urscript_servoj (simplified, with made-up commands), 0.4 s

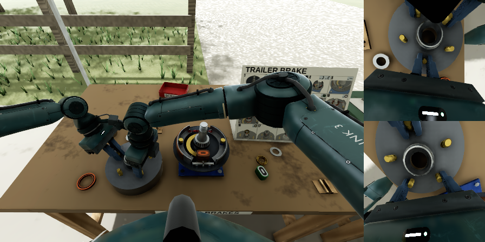R joints 86 -5 -106 80 88 -69 14, 400 121 865, 2 8 -100, 95 -31 0, 79. L joints 77 57 -96 97 106 -66 -75, 430 217 866, -13 -41 -90, -95 31 0, 12. Torso joints 406. Base. Head 0 44. Camera 112 1 1338, 72 0 -70, 0 -100 0
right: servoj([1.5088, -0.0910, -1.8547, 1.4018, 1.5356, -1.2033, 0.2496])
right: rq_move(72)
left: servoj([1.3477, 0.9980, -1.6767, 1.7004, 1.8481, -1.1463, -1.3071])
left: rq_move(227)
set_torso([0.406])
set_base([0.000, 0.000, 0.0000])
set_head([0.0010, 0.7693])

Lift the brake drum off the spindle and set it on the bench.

right: servoj([1.5081, -0.0880, -1.8535, 1.4027, 1.5328, -1.2044, 0.2692])
right: rq_move(38)
left: servoj([1.3487, 0.9991, -1.6749, 1.7095, 1.8455, -1.1469, -1.2982])
left: rq_move(197)
set_base([0.000, 0.000, 0.0001])
